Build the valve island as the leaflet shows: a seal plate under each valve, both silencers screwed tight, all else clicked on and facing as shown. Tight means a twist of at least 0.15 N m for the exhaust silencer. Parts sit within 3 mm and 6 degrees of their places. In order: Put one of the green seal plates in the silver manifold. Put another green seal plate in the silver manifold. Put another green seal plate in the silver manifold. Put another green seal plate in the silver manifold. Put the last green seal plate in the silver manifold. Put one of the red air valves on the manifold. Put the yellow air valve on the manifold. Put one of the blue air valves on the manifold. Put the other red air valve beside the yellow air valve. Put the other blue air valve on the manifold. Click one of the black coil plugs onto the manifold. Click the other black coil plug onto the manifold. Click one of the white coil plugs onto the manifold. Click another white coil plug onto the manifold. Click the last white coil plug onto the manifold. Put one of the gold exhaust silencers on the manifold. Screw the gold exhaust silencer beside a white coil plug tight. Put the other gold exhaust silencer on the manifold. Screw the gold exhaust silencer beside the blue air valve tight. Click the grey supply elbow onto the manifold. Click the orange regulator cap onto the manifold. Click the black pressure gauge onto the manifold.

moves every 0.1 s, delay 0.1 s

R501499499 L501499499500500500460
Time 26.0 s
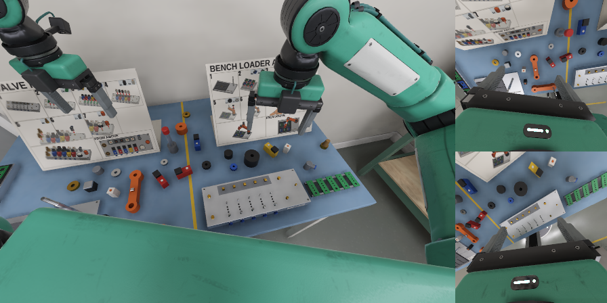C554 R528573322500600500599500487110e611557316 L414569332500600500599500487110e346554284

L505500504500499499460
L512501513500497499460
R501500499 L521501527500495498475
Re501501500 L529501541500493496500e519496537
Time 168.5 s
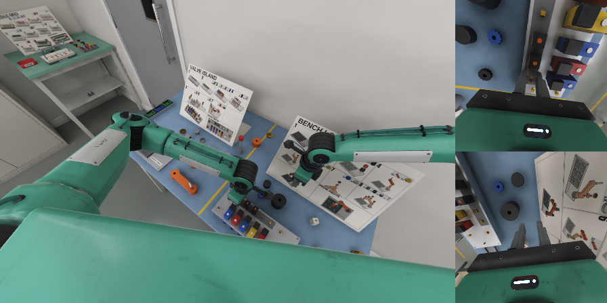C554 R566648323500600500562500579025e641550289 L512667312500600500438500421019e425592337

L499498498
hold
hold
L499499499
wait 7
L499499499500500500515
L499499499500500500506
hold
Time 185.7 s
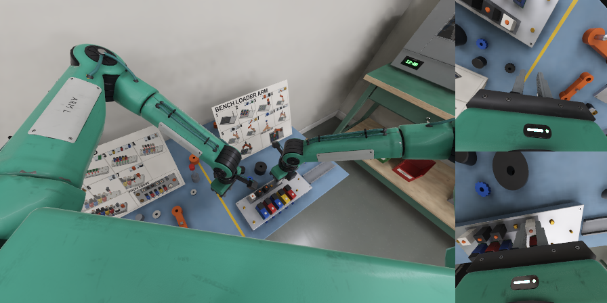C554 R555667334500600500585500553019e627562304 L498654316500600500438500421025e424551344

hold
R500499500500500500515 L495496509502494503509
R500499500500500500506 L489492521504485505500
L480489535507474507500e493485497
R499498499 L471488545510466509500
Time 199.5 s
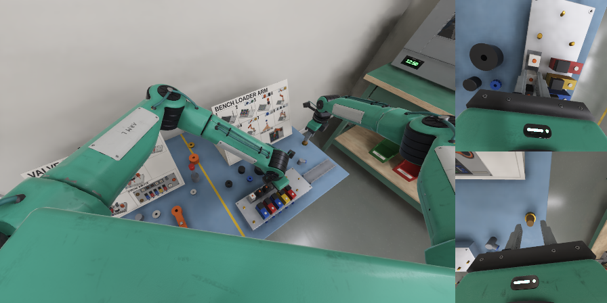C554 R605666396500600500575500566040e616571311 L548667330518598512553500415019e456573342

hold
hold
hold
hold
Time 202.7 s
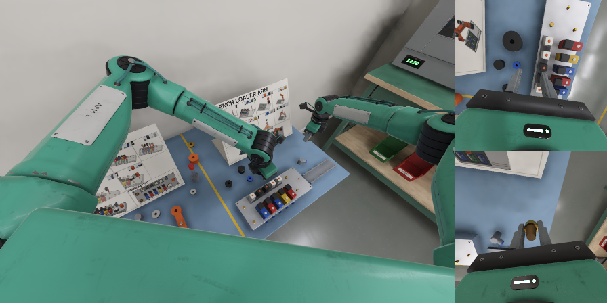C554 R599662389500600501563499578027e622566307 L530644332517598512551502414041e436555345

R455494455499466500500e510486493 L440472507502503503500e444471491
R454494453500465500500e507489494 L439472507503504504500e444472486
R455494452500464500500e505492496 L438472507504504504500e442475481
R455493454499464500500e501493500 L437471507504504505500e441476476
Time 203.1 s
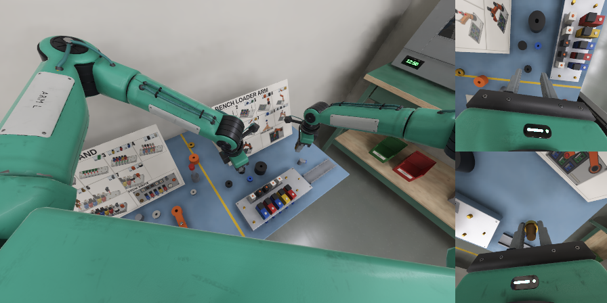C554 R579659369500600501512499599027e629559302 L502632336514598516545508411041e406542339

R455496454499465500500e496496502 L436473507504504505500e440478470
R455496455499465500500e495497507 L437474508504504505500e442482466
R455496455500465500500e490497509 L438475507503504504500e441487460
R455497455500465501500e486498512 L437477506501504503500e441494453
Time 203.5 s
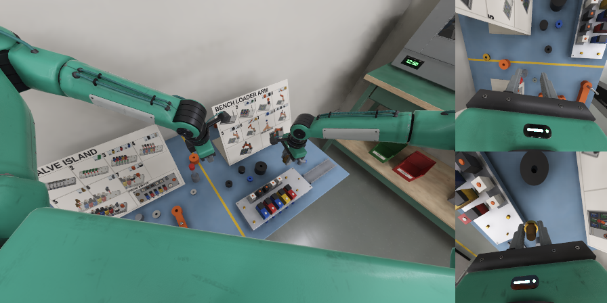C554 R560657350500600501460500592027e627557304 L476620339510597521539515409041e380534324

R454498454499465501500e481499515 L436479505500504503500e440501447
R455497454499465500500 L436480505500503502500e446506443
R456495455500465500500 L436480505499503501500
R457493455500465500500 L436480506498503500500
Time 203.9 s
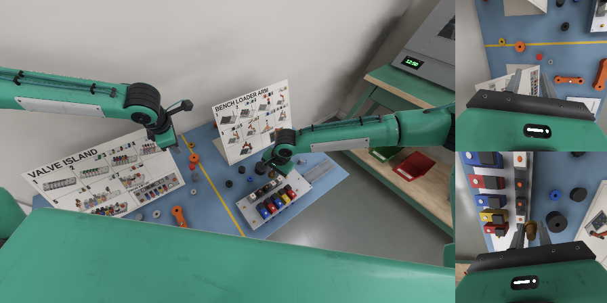C554 R541656330500600500420500560027e618556311 L449611342508597521534517407041e356536299

R458493455500465500500 L437482507498503500500
R461497457500468500500 L438484507497503500500
R465502461499472500500e463504519 L437487508497503500500
R475510471499480501500e469510513 L436488508497503499500
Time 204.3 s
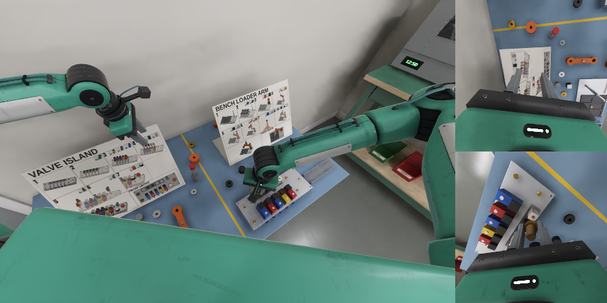C553 R524655312500600500401500514027e603557320 L423604345511598517529513405041e343547275

R485518481500487501500e478515508 L435489508496503499500
R494522490500493501500e486516504 L437496506496503499500
R498522495e493515502 L440505505496503499500
R500516499e495513500 L445513504497502499500
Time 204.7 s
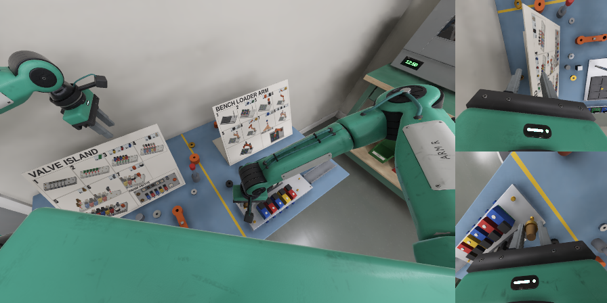C554 R517662305500600500400500496027e597563322 L396602348514598511525507403041e340556261

R501510499 L451522503497502499500
R501504499 L458532502498502499500
L464538502498502500500
L473539501
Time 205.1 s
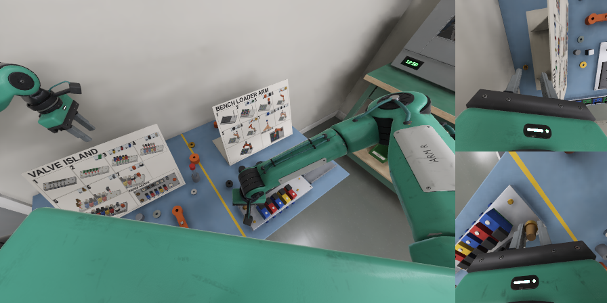C554 R517667305499600500400499497027e597565322 L376613350517598506522502402041e339559257

L481536501500500500500
L487533500500500500500
L490531500
L492531499
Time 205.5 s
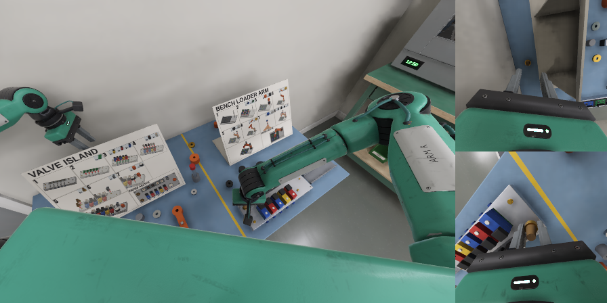C554 R517667305499600500400499497027e597565322 L367629350517598505521501402041e340558258

L493531499500500500500
L495530499
L496528499500500500500
L497528499
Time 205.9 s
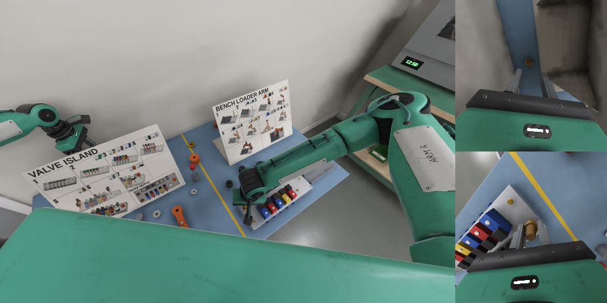C554 R517667305499600500400499497027e597565322 L364643351518598504521500402041e340557262

L498527500
L499527500
L500527499
L499526498e504503516
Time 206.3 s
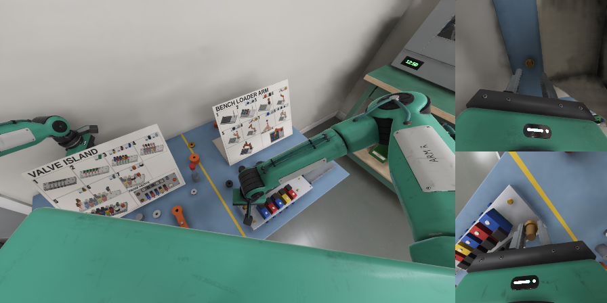C554 R517667305499600500400499497027e597565322 L363655351518598504521500402041e341556268

Re500501499 L499523498500501500500e504505514
L499516499
L500510498
L501503500
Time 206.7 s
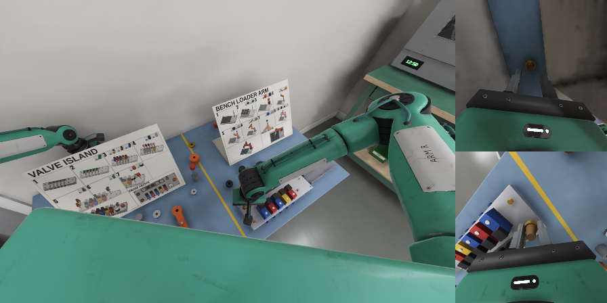C554 R517667305499600500400499497027e597565322 L363665350518598503520500402041e342558272

hold
L501499498
hold
hold
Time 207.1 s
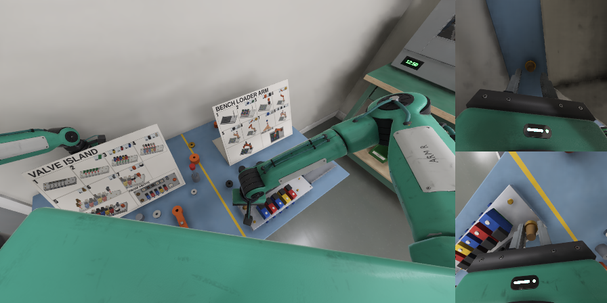C554 R517667305499600500400499497027e597565322 L363665351518598504520500402041e342558272

hold
L502498499
L503498499
hold
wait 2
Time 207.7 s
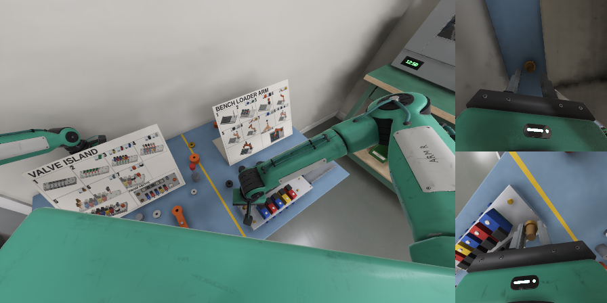C554 R517667305499600500400499497027e597565322 L363665351518598504520500402041e342558272

hold
R500500499
hold
hold
L501498499
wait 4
R500500498
R500501498
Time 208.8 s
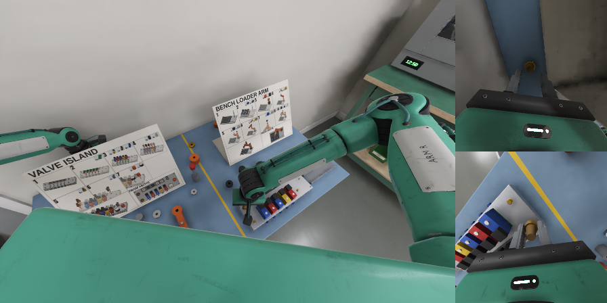C554 R517667305499600500400499497027e596566322 L363665351518598504520500402041e342558272

R501503499
R501504499
R501505499
R501504499
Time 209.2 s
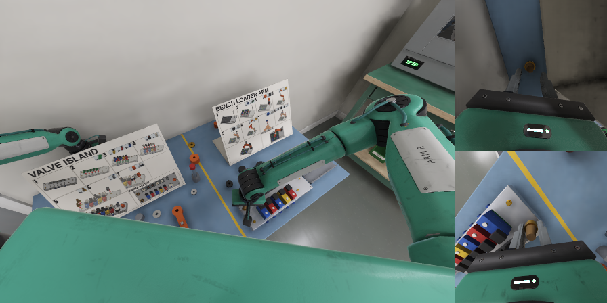C554 R517668305499600500400499497028e596567322 L363665351518598504520500402041e342558272

R501499499
hold
hold
hold
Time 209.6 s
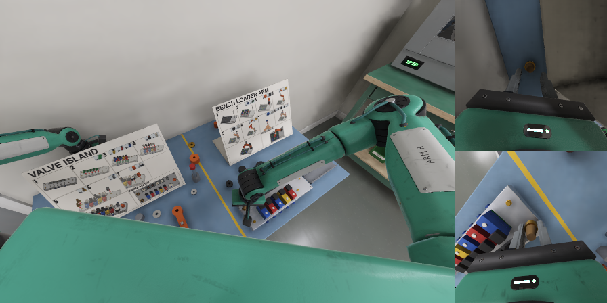C554 R517668305499600500400499497027e596567322 L363665351518598504520500402041e342558272

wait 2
R501500499500515500500
R501500499500532500500
R501501499500545500500
R501501499500552500500
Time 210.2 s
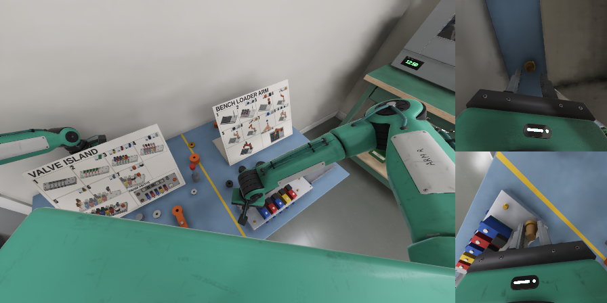C554 R517668305499600500404499527027e600572320 L363665351518598504520500402041e342558272

R501500499500555500500
R501500499500556500500e510524489
R501500499500556500500
R501500498499556500500
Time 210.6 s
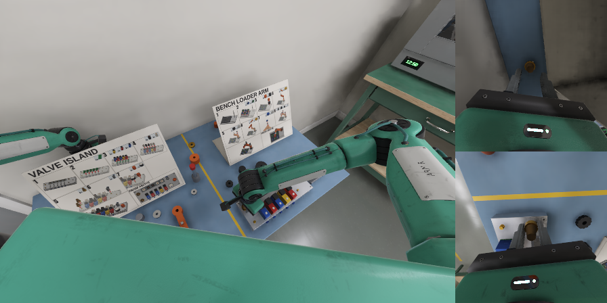C554 R517668305500600500453499588027e604583315 L363665351518598504520500402041e342558272

R501500498499556500500
R501500498500556500500e506524487
R501500498500556500500
R501500498499556500500
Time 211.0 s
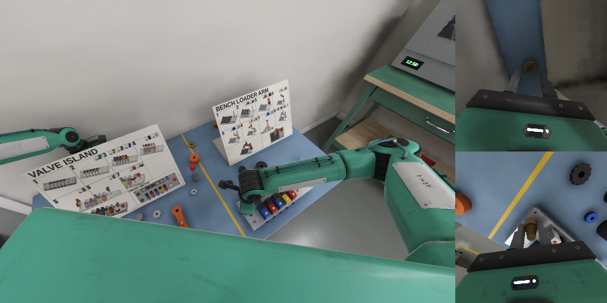C554 R517668305500600501534499594027e608594309 L363665351518598504520500402041e342558272

R501500497499556500500e505525484
R501500497500556500500
R501500497500556501500
R501500497500556501500e501524482
